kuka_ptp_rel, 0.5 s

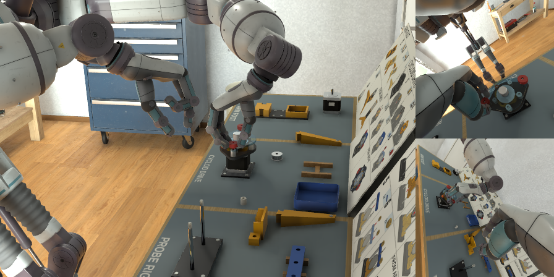R joints 85 85 -48 130 77 -52 3, 619 -333 253, 32 -7 -95, 73 65 19, 10, tips 21 36 153, 24 79 155, 9 55 93. L joints 120 11 -101 72 127 -100 -121, 683 -65 111, 1 1 -100, 100 -3 1, 16, tips 20 -39 153, 33 -75 154, 9 -77 153. Torso joints 442. Base. Camera 950 -1467 691, -21 90 -37, 98 22 -4

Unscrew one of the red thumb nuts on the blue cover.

R: PTP_REL {A1 0.06, A2 -0.05, A3 0.04, A4 -0.14, A5 0.13, A6 -0.04, A7 -0.14}
R: GRIP(10.5)
L: PTP_REL {A1 2.32, A2 13.65, A3 -2.33, A4 15.38, A5 1.69, A6 36.10, A7 48.53}
L: GRIP(1.0)
